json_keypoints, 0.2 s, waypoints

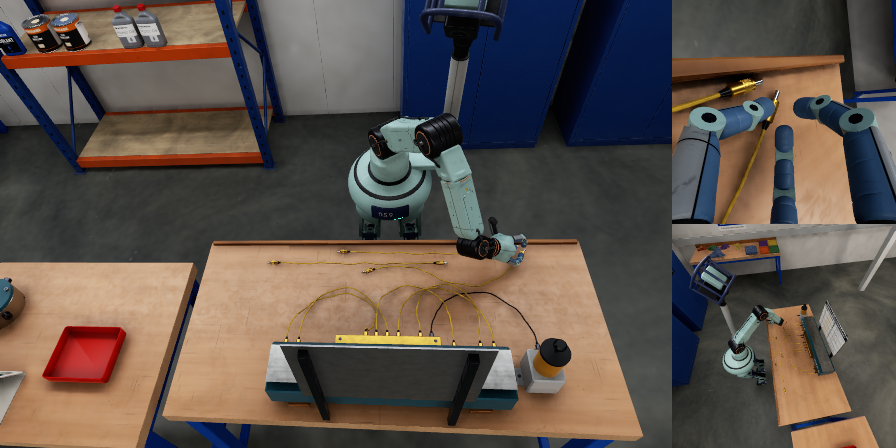R 313 417 43, -37 71 -60, 62 67 41, 21, tips 0 -18 147, 16 9 146, -16 9 146. Base. Camera 1204 -18 1310, -62 -11 -78, -6 99 -10
{"arm": {"points": [356.9, 332.0, 114.4, 299.8, 403.9, 34.5, 325.3, 431.1, 51.2], "thumb": [0.0, -18.4, 146.7], "index": [15.7, 9.3, 146.4], "middle": [-16.0, 9.5, 146.2]}, "base": [0.0, 0.0, 0.000]}

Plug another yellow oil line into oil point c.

{"arm": {"points": [367.7, 346.1, 114.5, 301.7, 407.0, 32.4, 322.7, 438.1, 48.8], "thumb": [0.0, -18.9, 146.4], "index": [15.9, 9.7, 146.4], "middle": [-16.0, 9.6, 146.1]}}
